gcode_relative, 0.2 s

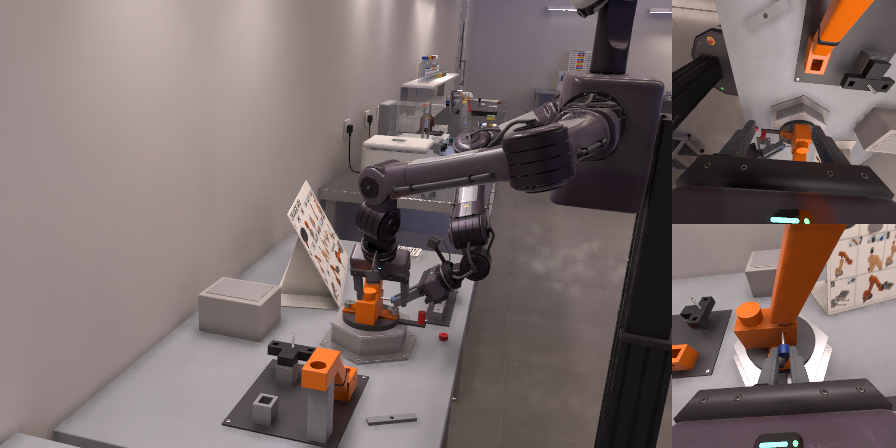R 441 116 920, 82 6 -57, 8 -100 0, 14. L 422 333 1016, 4 -42 -91, 100 9 0, 80. Base. Camera 98 1473 1525, 34 -90 -29, -93 -36 4

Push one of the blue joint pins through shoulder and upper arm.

T1 G91 G1 X3.4 Y-0.1 Z-0.1 A0.0 B0.0 C0.0 S0.0
